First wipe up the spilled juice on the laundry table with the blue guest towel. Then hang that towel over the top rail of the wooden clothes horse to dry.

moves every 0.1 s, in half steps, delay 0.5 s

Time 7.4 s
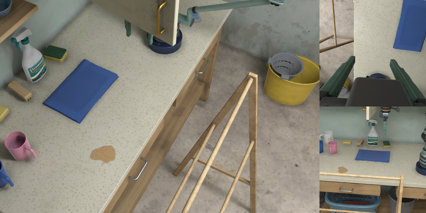C554 R486737500500600500412500548080

hold
R500518503500492500500
R500546506500478500500
R499576507500462500500
R500598508500450500500
R499610510500444500500
R496614510500442500500
R483610506500444500500
R465604503500446500500
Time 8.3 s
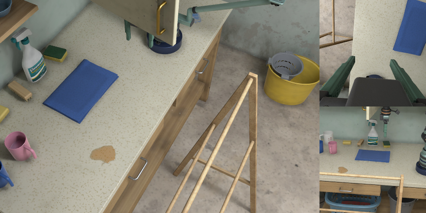C554 R486746501500600500406500534080

R443594496500450500500
R427582490499456501500
R413568485499462501500
R403556481499466501500
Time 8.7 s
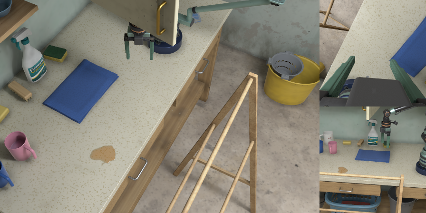C554 R484770503500600500400500492080

R394544478499468501500
R393534477499470501500
R392530476499472501500
R390528474499472501500
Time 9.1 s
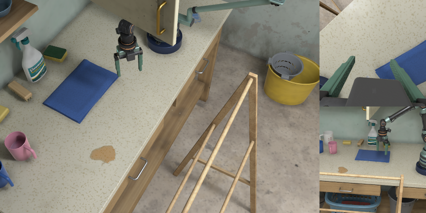C554 R469789501500600501408500460080

R389526476499470501500
R389526476499470501500
R393526474499470501500
R396524474499468501500
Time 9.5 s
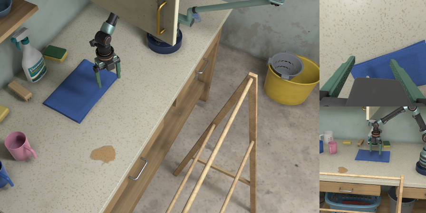C554 R447797497500600500420500440080

R409520478499472501500
R426516483499478501500
R449510488499484501500
R476504494
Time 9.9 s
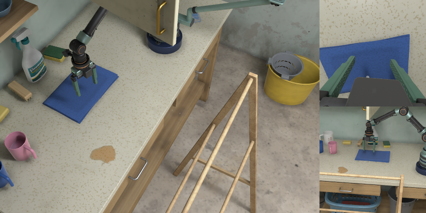C554 R423804492500600500435501424080

hold
hold
R501498499500500500500
hold
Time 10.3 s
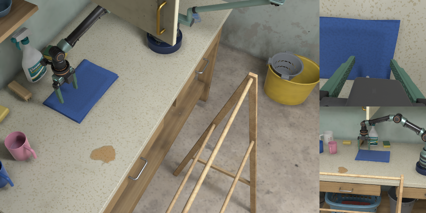C554 R407808489500600500449500414080

hold
R500512500
R503534500
R504552498
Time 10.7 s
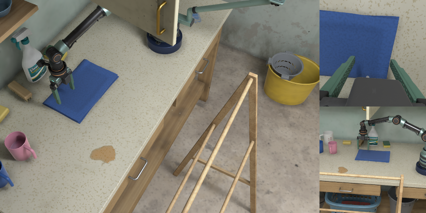C554 R406808489500600500450500413080

R504558498
R503550500
R503528500
R501512499
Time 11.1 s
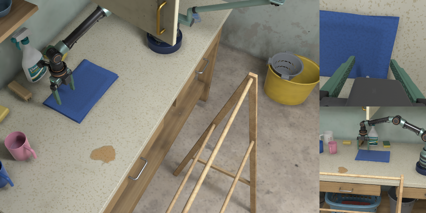C554 R407811489500600500450500413080

hold
R500506500
hold
hold
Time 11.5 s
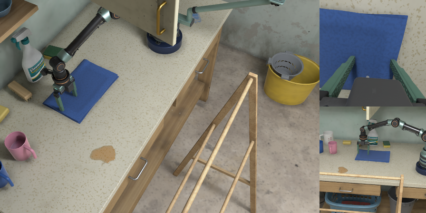C554 R407820489500600500450500413080

R500506500500500500490
R500506500500500500490
R501504501500500500490
R501506501500500500495
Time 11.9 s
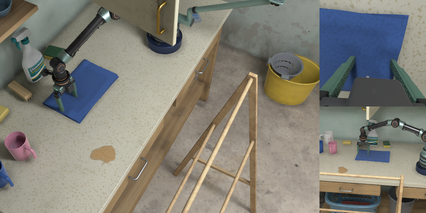C554 R407821489500600500450500413080

hold
hold
R501506501500500500490
R501506501500500500490
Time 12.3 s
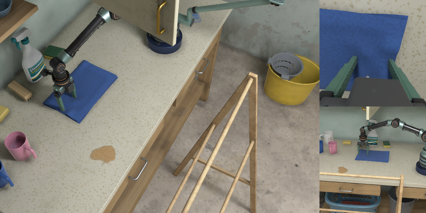C554 R407821488500600500450500413070

R501508501500500500496
hold
R501506501500500500490
R501506501500500500490
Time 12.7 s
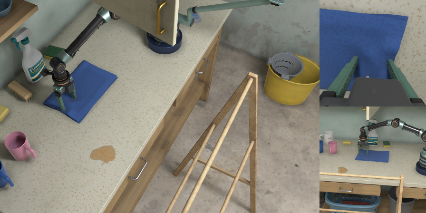C554 R407821488500600500450500413057

R503506500500500500495
hold
hold
hold
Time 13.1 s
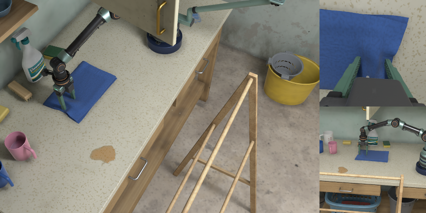C554 R407821489500600500450500413045

hold
R500506500
R500506500500500500490
R500506500500500500490
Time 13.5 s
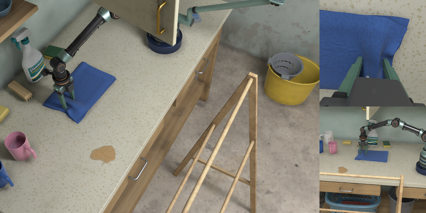C554 R407820489500600500450500413042

R501506501500500500496
hold
R501506501500500500490
R503506500500500500490
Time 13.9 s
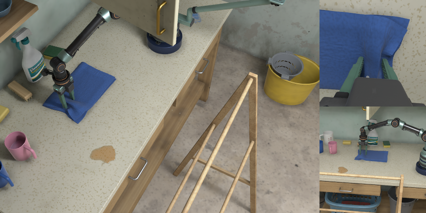C554 R407820489500600500450500413032

R503506500500500500495
hold
R501506501501500499492
R501506501501500499492
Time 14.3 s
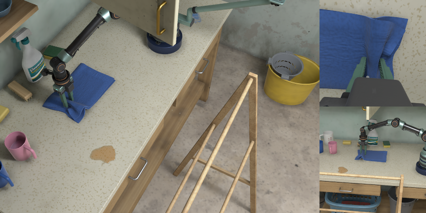C554 R407821489500600500450500413019

R501506501500500500495
R501506501500500500495
hold
hold
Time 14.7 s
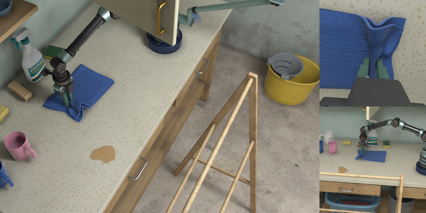C554 R407821488500600500450500413010

hold
hold
hold
R510482490497496503500
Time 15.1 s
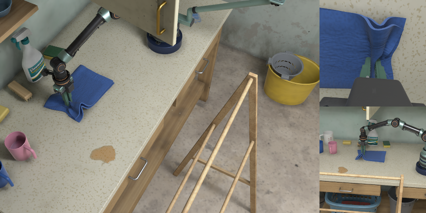C554 R407821488500600500450499413009

R520462475492490509500
R535450453485484516500
R547448440478478521500
R557462427474474525500
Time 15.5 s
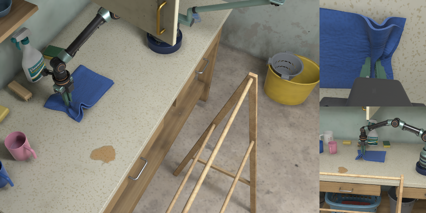C554 R407821488500600500450499413009

R561480423471472525500
R565492418470472527500
R568498415468472525500
R569504414468472525500
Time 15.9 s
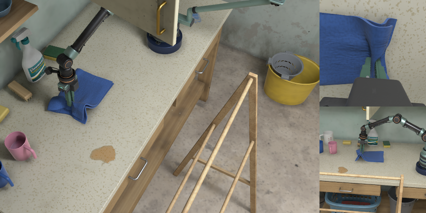C554 R414811480489599488461485409009

R569508414467472527500
R568520418467474524500
R565528424468476522500
R554528439474482517500
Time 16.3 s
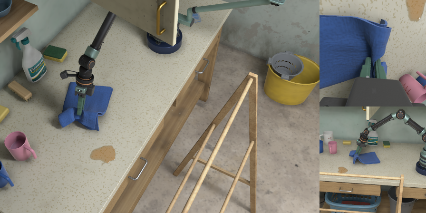C554 R427809463476590465485460409008

R539522457481488512500
R523512475489492506500
R511504491
hold
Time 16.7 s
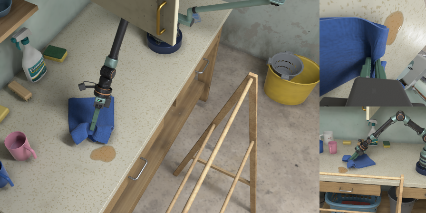C554 R440813446470574440511440420008

R501502499500500500500
hold
R500500500
hold
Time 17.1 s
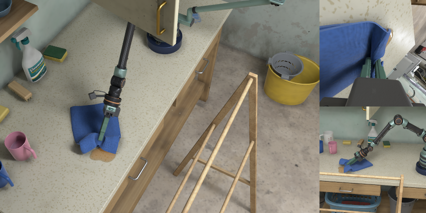C554 R445816440469567432519434427008

hold
hold
hold
R504502493
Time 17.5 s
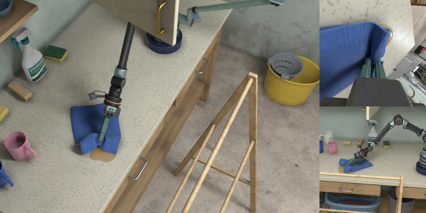C554 R446816440469567432519435427008

R506504481500498500500
R509504470499498499500
R513504460499498499500
R514502456499498499500
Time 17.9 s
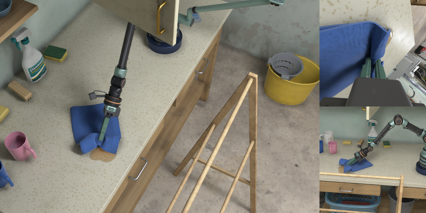C554 R445816440469567432518435427008

R515502454497498497500
R517504453497498497500
R515504454499498499500
R515502454500498497500
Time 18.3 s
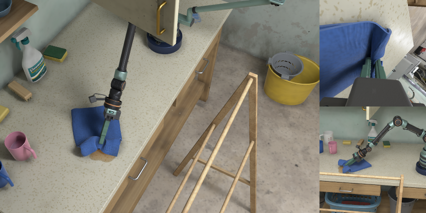C554 R447817434471567432519434427008

R515502454500498497500
R515504454497498497500
R515504454
R515504454499498499500
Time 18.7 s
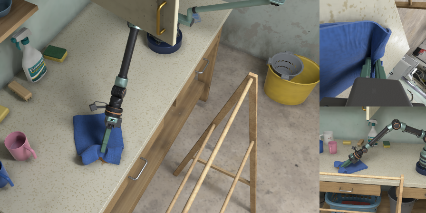C554 R449817425473567431519433428008

R517504453499498499500
R515504460497498497500
R512504470
R508504480
